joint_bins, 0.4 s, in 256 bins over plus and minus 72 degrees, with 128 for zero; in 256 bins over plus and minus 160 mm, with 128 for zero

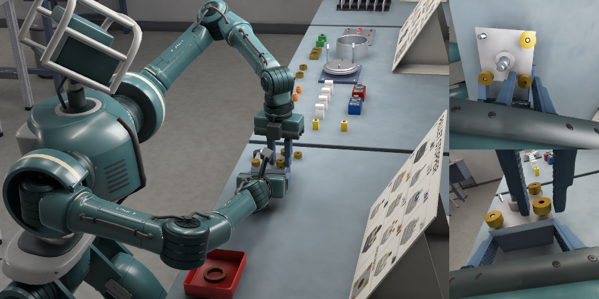R joints 83 11 -102 93 -37 10 -63, 398 218 28, -5 95 -29, 100 5 0, 84. L joints -44 137 48 109 119 -74 -47, 428 219 75, 0 0 -100, 99 -12 0, 28. Torso joints 281. Base. Camera 798 -1342 943, -28 84 -46, 96 28 -7

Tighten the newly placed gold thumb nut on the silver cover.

128 128 128 128 128 128 128 171 129 128 126 128 129 129 216 65 127 128 128 128
